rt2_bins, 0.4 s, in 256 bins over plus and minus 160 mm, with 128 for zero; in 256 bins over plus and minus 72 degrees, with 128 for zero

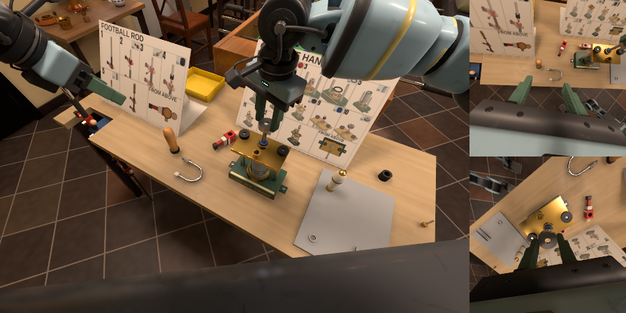R 507 -115 247, -1 0 -100, 83 56 0, 36. L 543 207 324, 35 -36 -87, -71 -71 0, 60. Base. Camera 175 -7 580, 58 -6 -81, -10 -100 0

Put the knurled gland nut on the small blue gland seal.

0 129 128 118 128 128 128 191 128 128 128 128 128 128 117 128 128 128
